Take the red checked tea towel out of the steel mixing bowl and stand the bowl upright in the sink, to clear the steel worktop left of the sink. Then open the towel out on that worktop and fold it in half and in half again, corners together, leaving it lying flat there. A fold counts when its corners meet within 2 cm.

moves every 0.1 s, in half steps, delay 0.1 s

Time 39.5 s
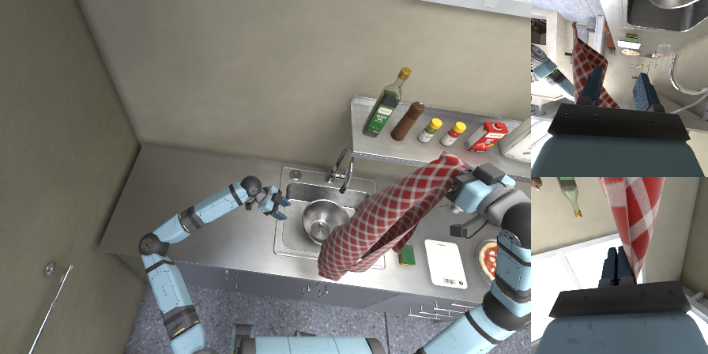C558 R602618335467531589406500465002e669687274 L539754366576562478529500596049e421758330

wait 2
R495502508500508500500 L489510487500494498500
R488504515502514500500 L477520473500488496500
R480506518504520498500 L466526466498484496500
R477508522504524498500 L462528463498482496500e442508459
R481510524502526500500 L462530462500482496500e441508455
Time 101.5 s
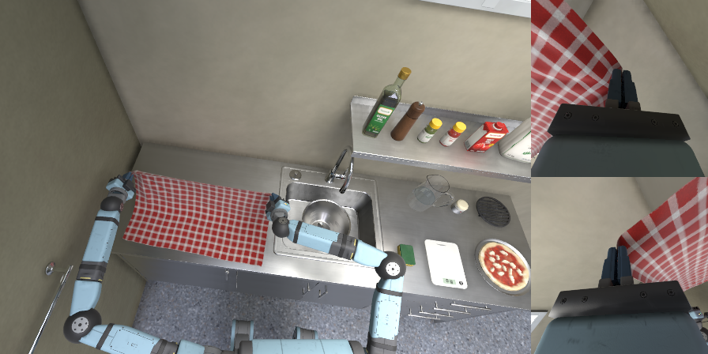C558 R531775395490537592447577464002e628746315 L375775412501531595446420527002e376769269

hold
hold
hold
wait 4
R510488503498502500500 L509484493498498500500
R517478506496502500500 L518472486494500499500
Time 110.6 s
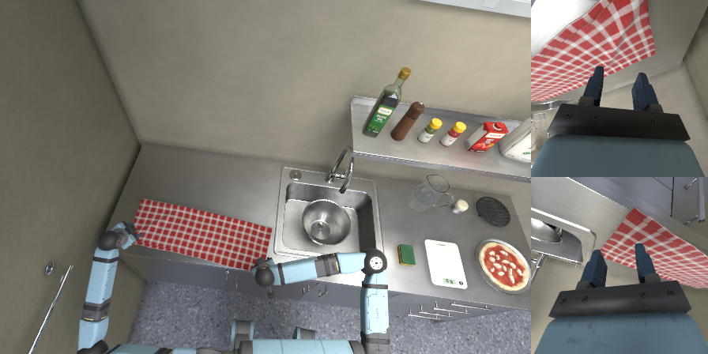C558 R523819334505588548409524465046e619761322 L384808363514583554433468567046e371815249

R495496511492530513500
R495496511492532515500
R494494513494532515500
R495496511494530513500
R495496511492530513500
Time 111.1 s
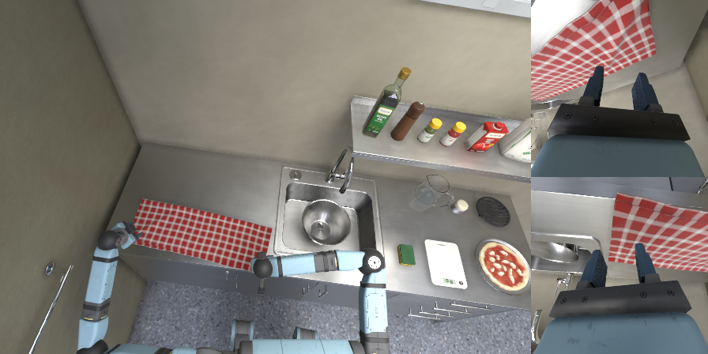C558 R522818337506591540401511490046e618763323 L384808363514583554433468567046e371815249

R495496511492530515500
R495494511494528513500
R495496509497522510500
R495498506497516508500
hold
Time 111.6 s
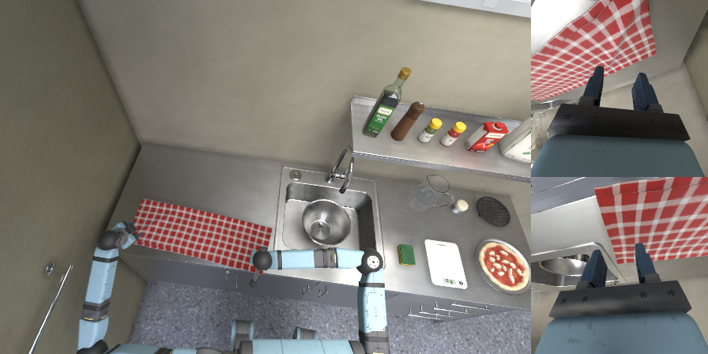C558 R520816340505594534401499517046e618766324 L384808363514583554433468567046e371815249

hold
R500500500500500500500
hold
R500500500500500500503 L504500500502500500503
L520500500506498497500
L540498499511496489500
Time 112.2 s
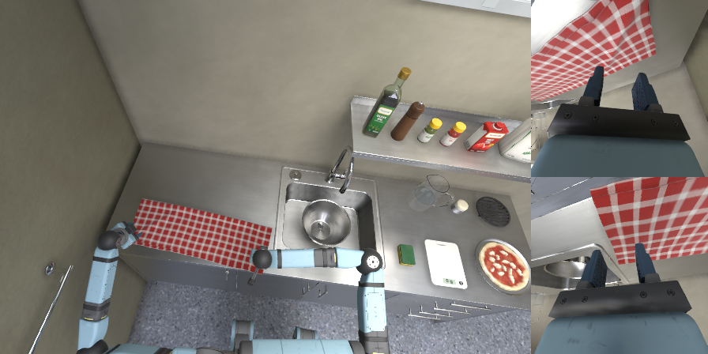C558 R520816341504595532402497520049e618766324 L384808363514583555433468567046e371816249

L564498499518496484500e507538489
L585498497524494481500e510546485
L593498496529494479500e514552483
L595498497529494477500
L597498499529494477500
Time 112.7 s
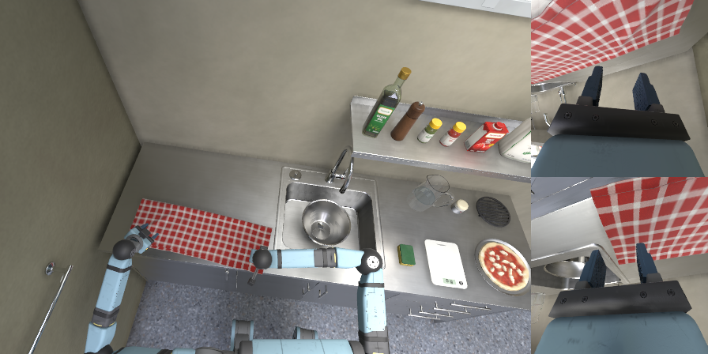C558 R520816341504594532402497520049e618766324 L405808363523566572424467555049e374829245

L597496499529494477500
L593494498529494477500
L591494500527494477500
L586494504523494478500
L582494507516494484500
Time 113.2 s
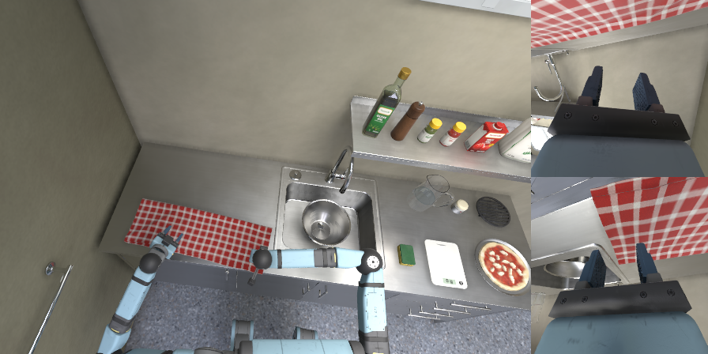C558 R520816341504594532402497520049e618766324 L431807363529539587414472542049e379840246

L579496511497490492500
L573498512478488500500e465392564
L551498510475492503500e462366550
L527500507482494502500e475392527
L517500506486494500500e493440529
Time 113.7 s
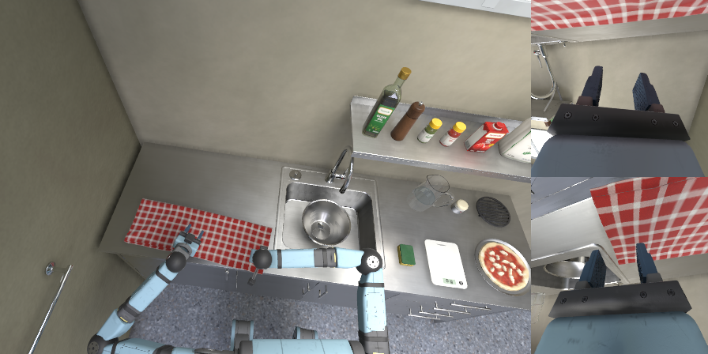C558 R520816341504595532402497520049e618766324 L450806365524545586409479536049e373817259

L517500506488494501500e506486539
L519500508488496503500
L527498509484494502500e534556572
L541496513478490502500e560580607
L552496518472490503500e574564625
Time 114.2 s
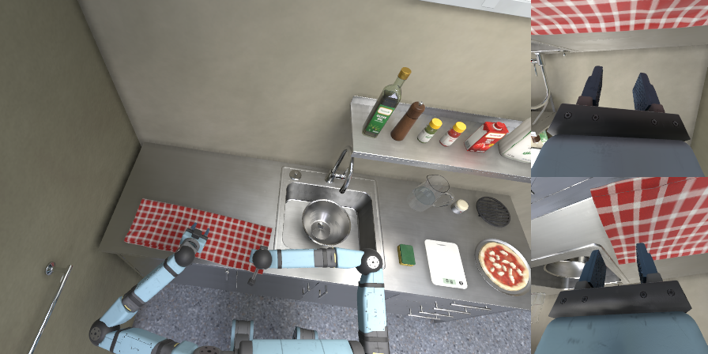C558 R520816341504594533402497520049e618767324 L456805367518557580407483533049e381826277

L558496521469488505500e580534628
L560494519467486504500
L562492519465486504500e576488609
L562492519465488504500e562460592
L562494519468488502500e552446576
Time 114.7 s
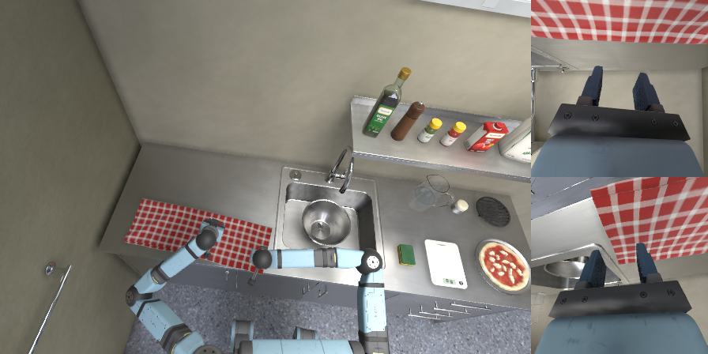C558 R520816341504594532402497520049e618767324 L471804372508578562404488527049e398829304

L560492517468486502500e552440570
L560492517465486504500e551434564
L562492517465486504500e554434558
L562492517468486502500e553436550
L563496515468488502500e553436544
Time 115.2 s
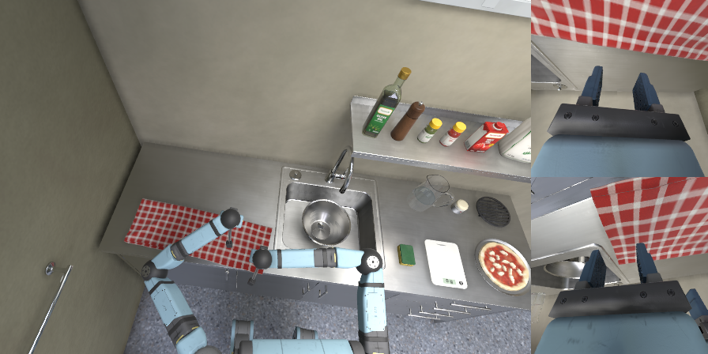C558 R520816341504594532402497520049e618767324 L488802377498594534402492517049e413812323

L563504511468488502500e554440538
L565516509472488503500e547446529
L568530506486496498500e532450520
R500504498 L570542504503506494500e519454508
R499512492 L568550502511510493500e513462506
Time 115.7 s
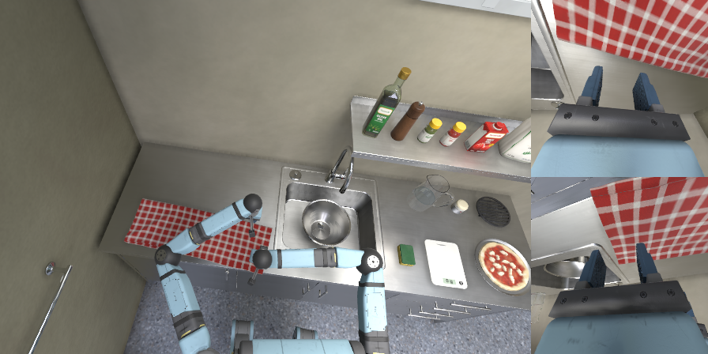C558 R520816341504594532402497520049e618767324 L508806381495599509401494510049e427793333

R499520488 L567556497513512493500e517488508
R500526484502500500500 L563560495513512493500
R502528484 L559562495513510495500
R502526486502502500500 L549550495511508495500
R500522486 L537534496506506497500
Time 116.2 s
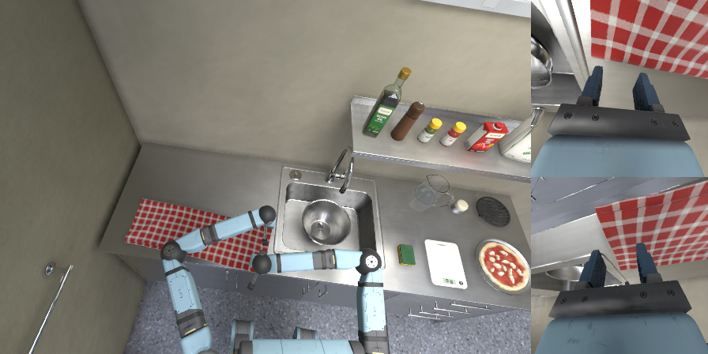C558 R520822337504594533402497520049e618769324 L524821380500598520402496518049e432794336

R499514492 L516516498504504498500
hold
R500500500 L500500500
hold
R500504500 L500504500
R500518498 L500520498
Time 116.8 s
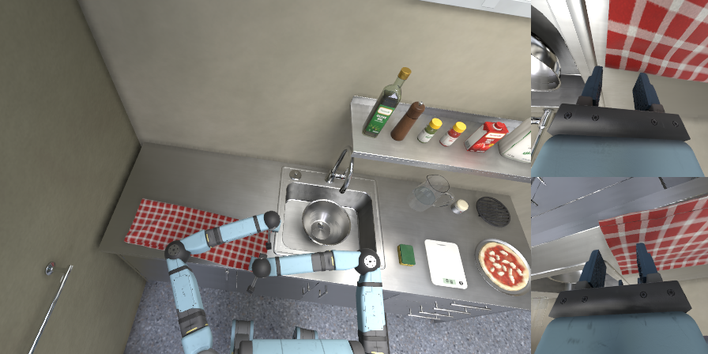C558 R520825336504594534402497521049e618770325 L529825380502597523402497521049e435797337

R500534498500498498500 L500534498500498500500
R500538498 L502540498
R500534498 L502534498
R500520498 L500520498
R500506500
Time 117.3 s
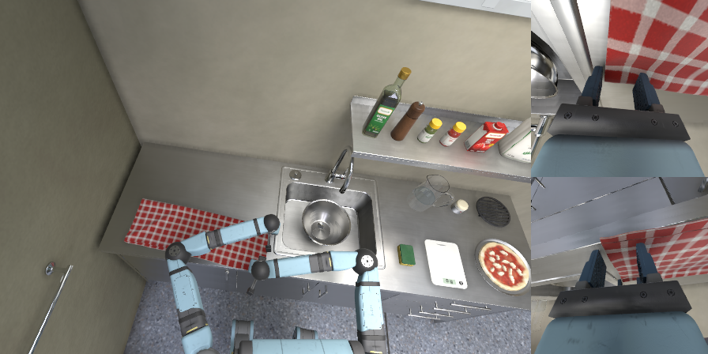C558 R520833335505594534402498520049e617774326 L529834379502597523402497520049e434802336

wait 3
L500502500
R500506502500500500500 L500504502
L500506502
R502508502 L500508502
hold
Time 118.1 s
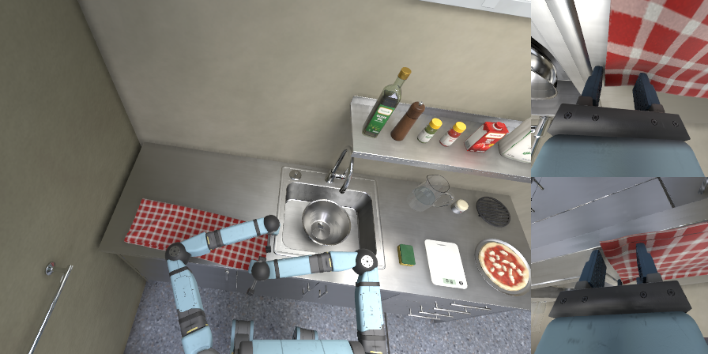C558 R520833335504594534402497520049e617774326 L529834379502597523402497520049e434802336

hold
L500510502
R500510502
R500510504498500498460 L500510502498500498460
R502508502498500498460 L500510502498500498460
R502508502500500498460 L500510502500500500460
R500508502500500498460 L502512502500500500490
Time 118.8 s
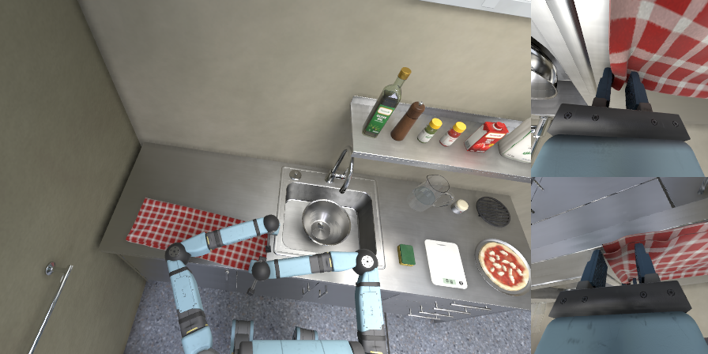C558 R520833335503594534402496520034e617774326 L529834379502597523402497520014e434802336

R500510502498500498490 L502512502500500500495
R502510504498500498495 L500510504500500500493
L500510504500500498493
R500510502 L500512504
hold
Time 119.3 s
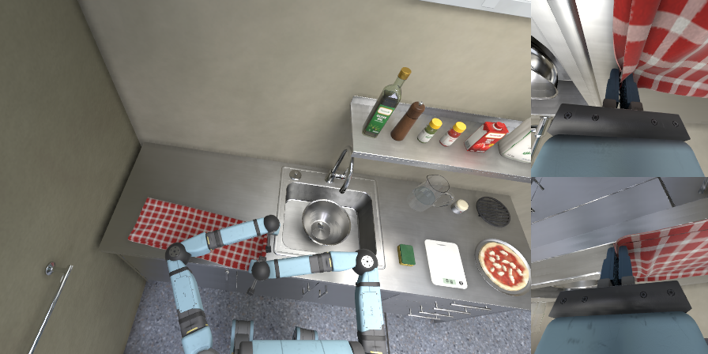C558 R520833335504594534402497520004e617774326 L529834379502597523402497520006e434802336

hold
L500510502
hold
L500512504
hold
hold
hold
R500512502
hold
R500510502
hold
hold
R500512502
hold
R500510502
hold
hold
hold
R500512502
hold
hold
R500510502
hold
hold
R500512502
hold
R500510502
hold
hold
R500512502
hold
hold
R500510502
hold
hold
R500512502
hold
hold
R500510502
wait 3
R500512502
hold
hold
R502492504 L502494504
R504474504498500498500 L503476506
R508458505 L505458507
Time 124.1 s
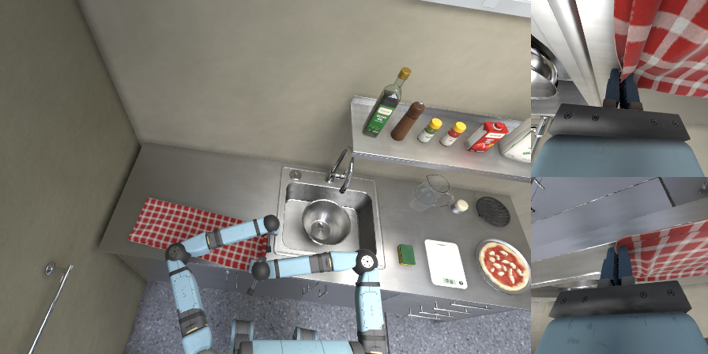C558 R521832336504594534402497520004e617773325 L529833379502597523402498520005e435801337

R512448503500500498500 L509446505500498500495
R519438506502498498500 L517438506500498500500
R527430509 L523432509502498500500
R535424510502498500500 L529424511e533454510
R537418510504496500500 L535418512504498500500
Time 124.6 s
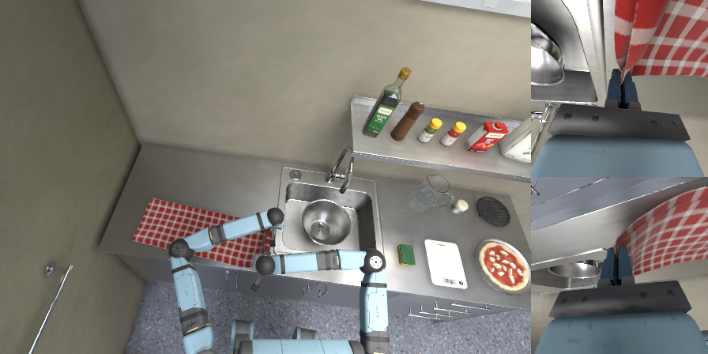C558 R525817337505594535402498519004e622766323 L533818381502597523402498519003e440795338

R539416510 L537416512504496500500
R539416510502498500500 L535416512504496500500
R539420510504498500500 L535416512504496500500
R539418510504498500500e540460480 L537416512504496502500e546430499
R541418511504496500500e539462478 L535418512504498502500e543416493
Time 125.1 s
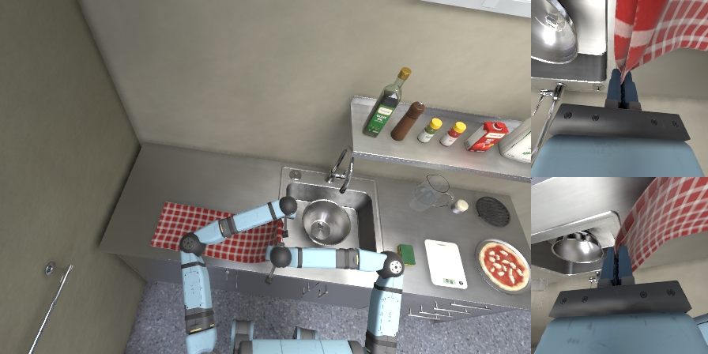C558 R537792340503592538401497516004e636754317 L544792385501597526401496515003e455777341

R539418510 L533418510504498500500e543428491
R537420510502498500500 L533420510504496500500e549446491
R535424510502498500500 L531422512506496501500e548432485
R529434507504498500500 L527432509e536436480
R524442505504498500500 L522438504504498498500e534454486
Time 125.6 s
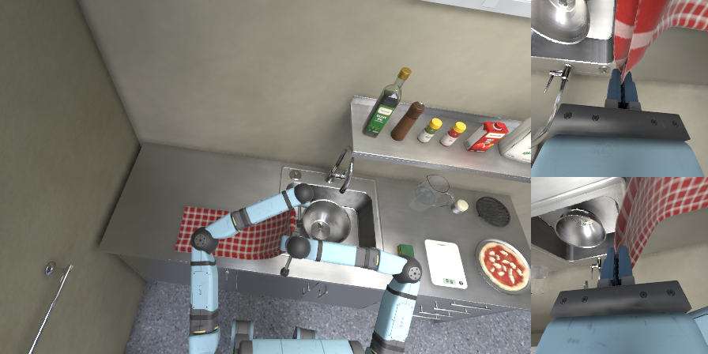C558 R547770343501591540401495513004e644746311 L553770388498596530401494513003e467758337

R522446504504498498500 L520446504504498498500e533468490
R522448504504498498500 L517448506e534470488
R520452502 L518452504504498500500
R516460500502498500500 L516460502
R508478501 L508478501
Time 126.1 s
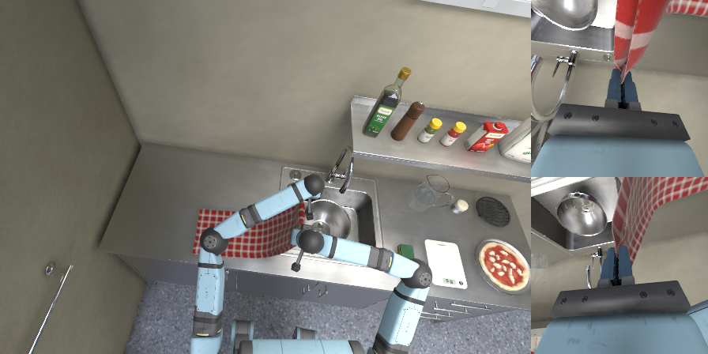C558 R552756344501590543401495512004e647742307 L557757389498595532401495511003e475751334

hold
hold
hold
hold
hold
R500500500
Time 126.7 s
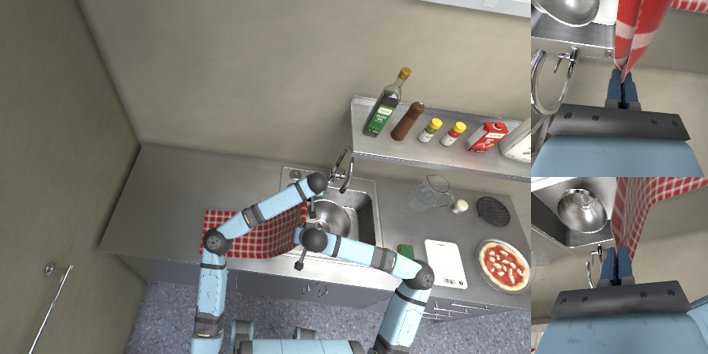C558 R553754344500590544401495511004e648741307 L558754389498595533401495511003e477750334

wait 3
R486510502 L483510504498500496500
R467522506498498498500 L463522508497498492500
R448534514496496496500 L442534516495496487500
R438542517494496495500 L432542518496496485500
R434546515494496497500 L426544516494498485500e413540506
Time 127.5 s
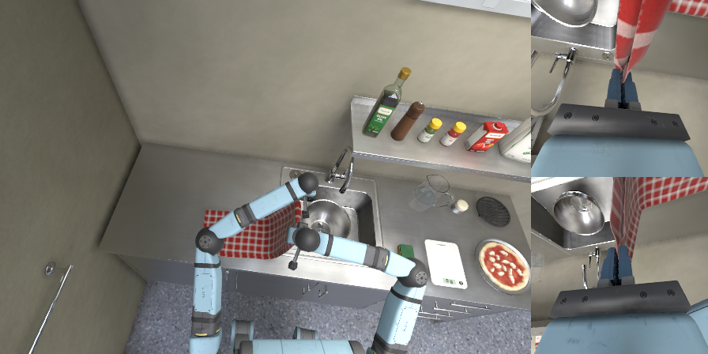C558 R545759346501591542401497510004e638743311 L549759391505595530400502509003e463757336

R432546514496496498500 L426544516494498485500e415542503
R432546512496496498500 L426544516494496485500e416544497
R432546512496496500500 L424546516494496485500
R432544510496496500500 L426544512496498485500
R435542507498498502500 L429542508495498487500
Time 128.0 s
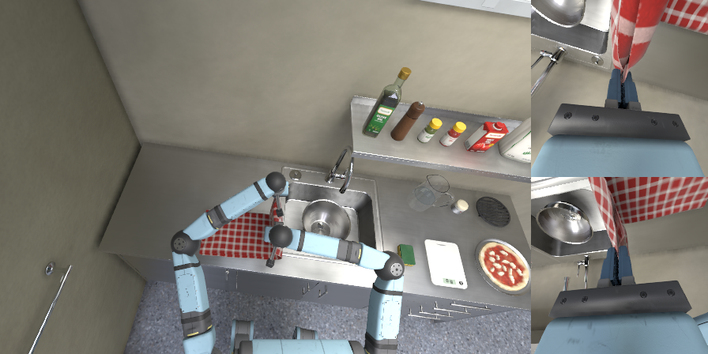C558 R529771350502592538400499507004e625747315 L531771395516595526401515507003e444767336

R435540505498498504500 L429540506495498489500
R435540505498498504500 L431540506497500490500
R433542505498498504500 L431540504497500490500e432536474
R433542503499498506500 L429540504497498488500e433534470
R437540501499498506500 L431542504497498488500
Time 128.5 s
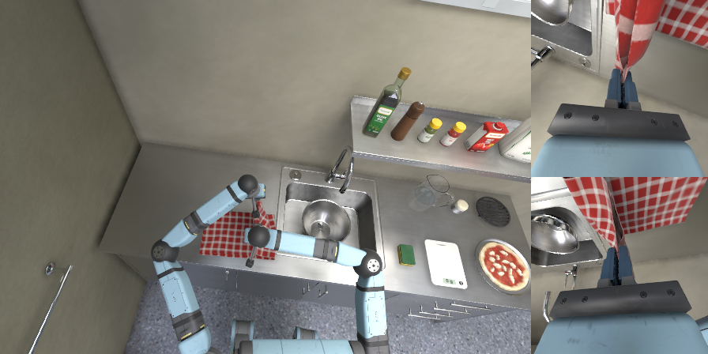C558 R510783352499593535400497505004e608753319 L511782397526594523404526505003e425779331

R441540501499498506500 L433544505497500490500
R445540504499498508500 L441542505497500490500
R451540503499498508500 L449538502499500490500
R458540501499500510500 L455538503499500490500
R460538499501500512500 L459538503499500490500
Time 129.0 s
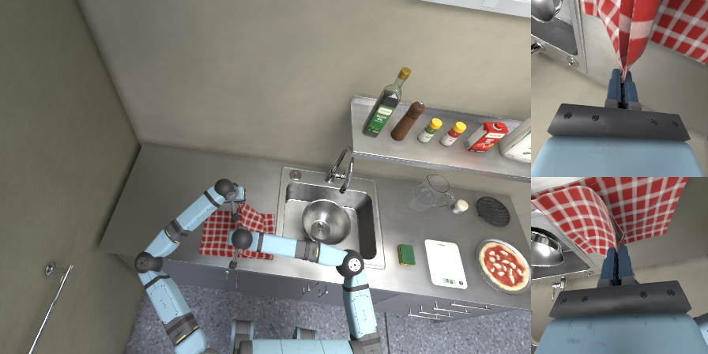C558 R493795353493593535401491504004e594761320 L492795397537590522407537504003e408790321

R462538500501500512500 L461540504499500488500
R466538502501500510500 L462540502499500488500e467522472
R468536500499500510500 L466536502499500490500
R474528499499500508500 L473530503499500492500
R486516500 L486518502
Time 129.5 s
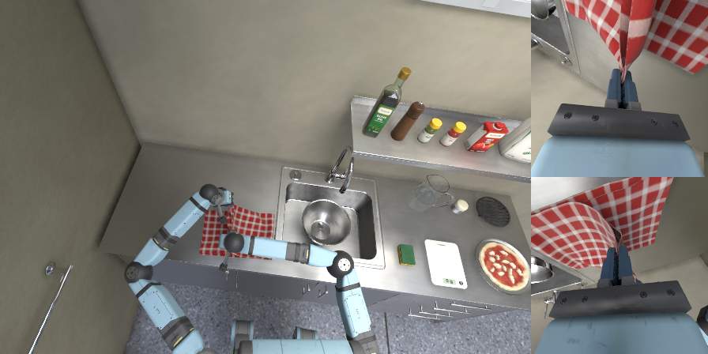C558 R484805353484592535402482504004e590767321 L483804398545587521411545504003e401796315

hold
R502498498500498502500
hold
hold
R506482499 L504482500
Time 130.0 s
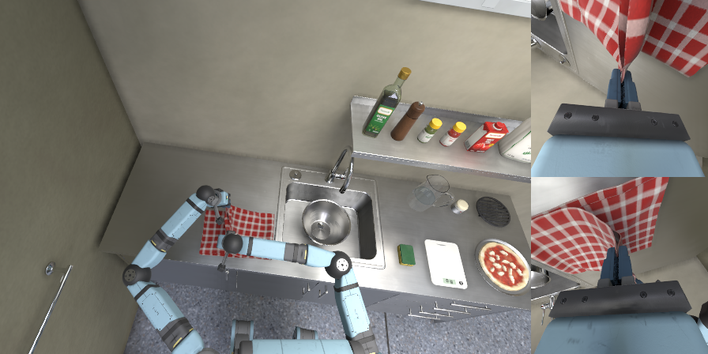C558 R482807353482592535402480503004e589769321 L481806398547586521412547504003e400797314

R512464497 L508464501
R517452496 L512452499
R518452498500500500500 L512448499
R516454498 L508452501
R510460497500500502500 L502464502500498498500
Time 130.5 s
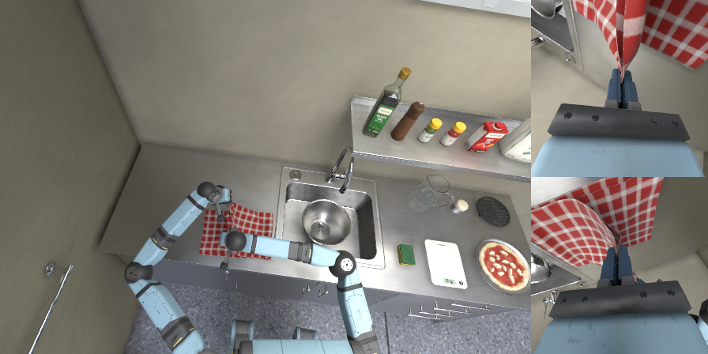C558 R485797353482592535402480504004e592764320 L483797398547586521412547504003e402794316

R494492499499500506500 L488496501
R478526500499500508500 L475526503500500496500
R468544500499500508500 L469542505501500494500e476514477
R468548500501500510500 L467544504501500494500
R470546499501500510500 L468542502500500496500
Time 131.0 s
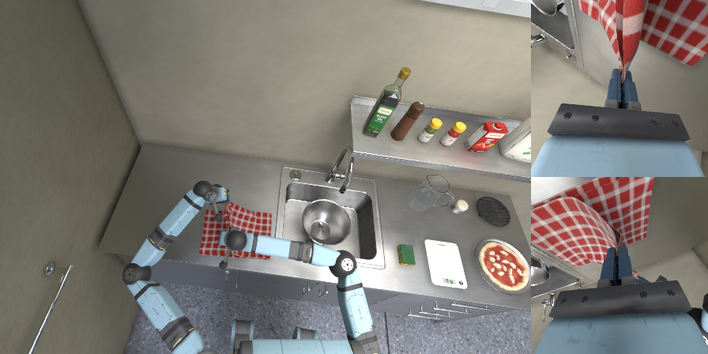C558 R482799353477591535404474504004e591767321 L478800398549584521413550503003e398796313

R470542499499500510500 L472542501498500496500
R472540501499500508500 L473538503498500496500
R476536499501500508500 L477532503500500496500
R486520498 L486518502
R496506498
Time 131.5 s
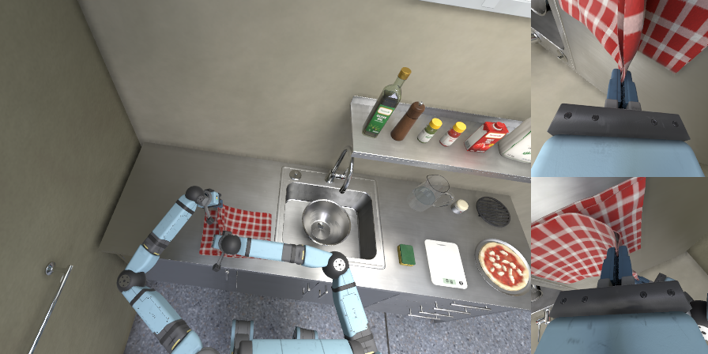C558 R474810353470588536406466504004e587773322 L471810398552583521415553503003e395800308

hold
hold
hold
R494514499500500504500 L492514501500500498500
R486526498499500510500 L484528500501500494500
R480534498499500512500 L478536500501500494500
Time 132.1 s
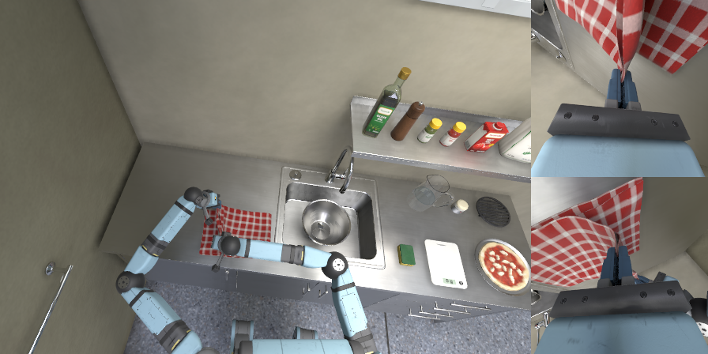C558 R474811353469588536406465503004e587774322 L470811398552583521415553503003e394801308

R480536498499500512500 L476538499499500494500
R482536496500500514500 L476538497499500494500
R482536498500500514500 L476538499501500494500
R480536498501500512500 L476538499501500494500
R480536498501500512500 L476540499499500494500
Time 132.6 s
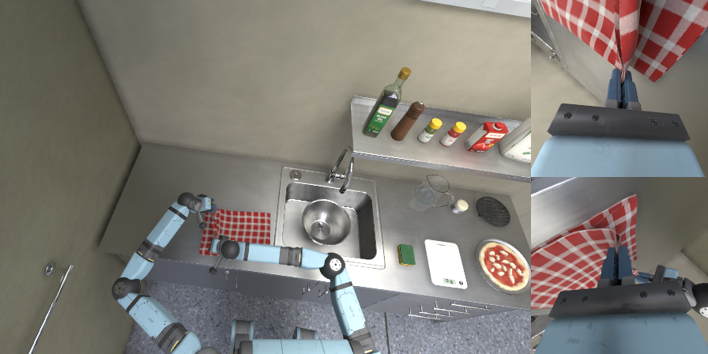C558 R468821353458583536412453504004e587783323 L463822398558579521419558503003e390806301

R482534496501500512500 L478536500501500494500
R484528496501500512532 L482530498500500496521e490504485
R490516497 L488518499
L496506502500500498500
hold
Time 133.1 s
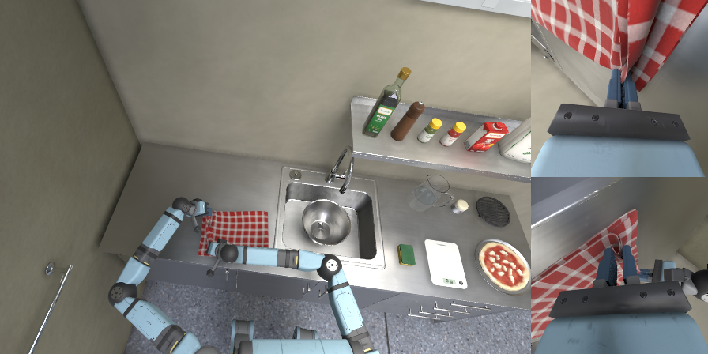C558 R464828353451579537416446503034e586788324 L459830397560577521421561503020e388808298

hold
hold
hold
hold
L496500500
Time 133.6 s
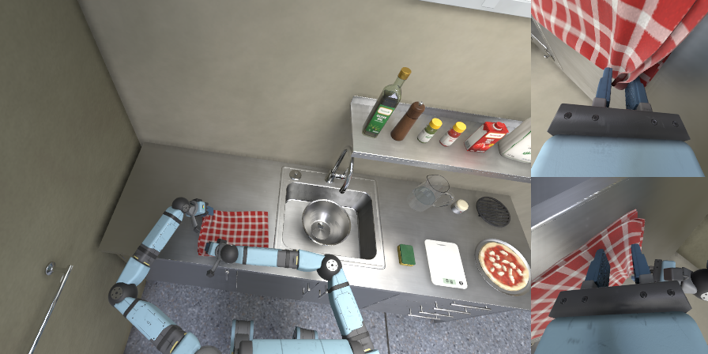C558 R464828353451579537416446503036e586788324 L459830397561577521421562503024e388808298

L482498500498500496500
L468498502499500494500
L462496502499500492500
L460488501
L462468502501500508500
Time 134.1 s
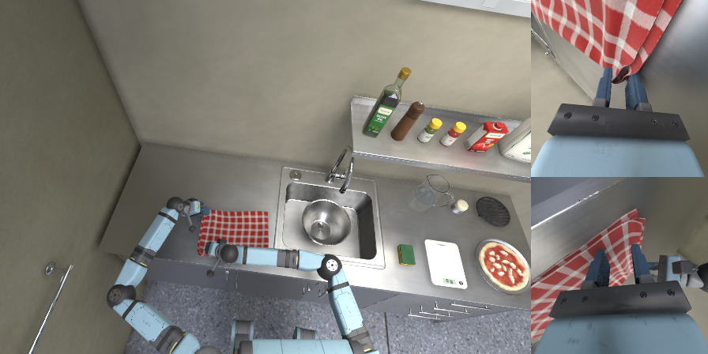C558 R464828353451579537416446503036e586788324 L453829398564574520424565503024e386808296

L468450502502500520500
L474448501502500520500
L480458502500500516500
L488478501499500510500
hold
